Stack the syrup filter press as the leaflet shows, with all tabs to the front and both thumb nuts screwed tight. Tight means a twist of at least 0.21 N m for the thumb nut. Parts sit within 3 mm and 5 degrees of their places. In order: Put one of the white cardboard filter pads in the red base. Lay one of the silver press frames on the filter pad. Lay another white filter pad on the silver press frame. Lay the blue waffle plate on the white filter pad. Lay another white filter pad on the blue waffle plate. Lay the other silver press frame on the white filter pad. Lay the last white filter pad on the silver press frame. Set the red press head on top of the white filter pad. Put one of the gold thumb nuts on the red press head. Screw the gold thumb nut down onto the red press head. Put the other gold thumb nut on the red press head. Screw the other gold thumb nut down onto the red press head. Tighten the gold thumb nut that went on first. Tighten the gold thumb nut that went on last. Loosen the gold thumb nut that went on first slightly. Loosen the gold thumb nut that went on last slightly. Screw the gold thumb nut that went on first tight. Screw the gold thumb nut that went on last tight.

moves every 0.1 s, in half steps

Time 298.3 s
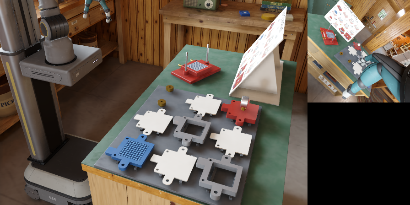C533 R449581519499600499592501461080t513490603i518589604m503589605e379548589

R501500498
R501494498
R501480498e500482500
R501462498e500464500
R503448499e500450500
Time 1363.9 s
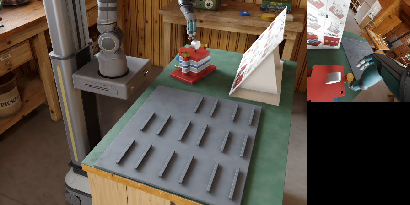C533 R538611551499600501506501400045t512510604i518568605m503568606e454558570

R480502476499560502500
R483502479499558502500
R486504483500558500500
R490508487500560500500
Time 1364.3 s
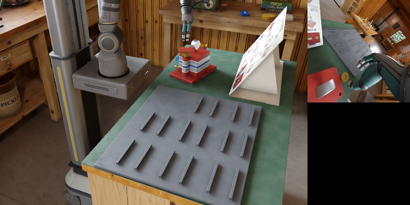C533 R534611547499600501471501404045t512510604i518568605m503568606e461558569

R495516491500560500500
R500522496500560500500
R502528496500560500500
R501530498502560501500
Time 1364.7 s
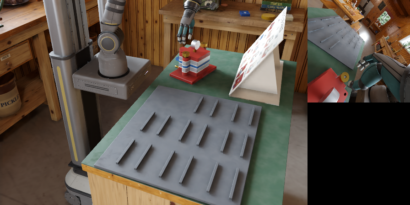C533 R534614546500600501439501421045t512510604i518568605m503568606e469560567

R501532498502560501500e549514498
R501532498502558501500
R503530499500552500500
R501528498500546500500
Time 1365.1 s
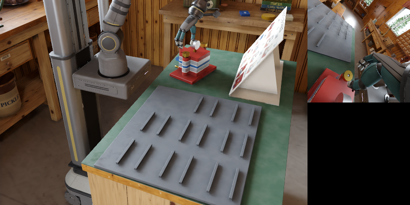C533 R533619546500600502418501443045t512510604i518568605m503568606e477562567

R501522498500536500500
R499514497500526500500
hold
R501502498
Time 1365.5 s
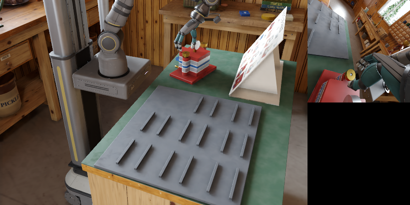C533 R533623546501600501407501462045t512510604i518568605m503568606e480564566

hold
R501500498
hold
hold
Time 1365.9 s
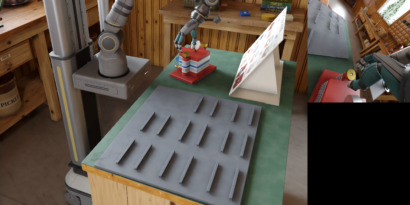C533 R534623546501600501407501462045t512510604i518568605m503568606e480564566

hold
hold
hold
hold
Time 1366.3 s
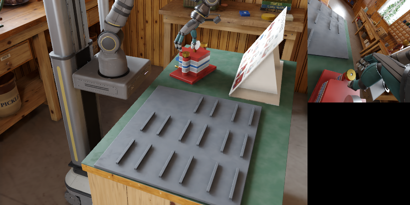C533 R534623546501600501407501462045t512510604i518568605m503568606e480564566

hold
hold
hold
hold
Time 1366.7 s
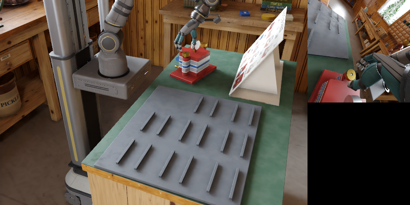C533 R534623546501600501407501462045t512510604i518568605m503568606e480564566

hold
hold
hold
hold
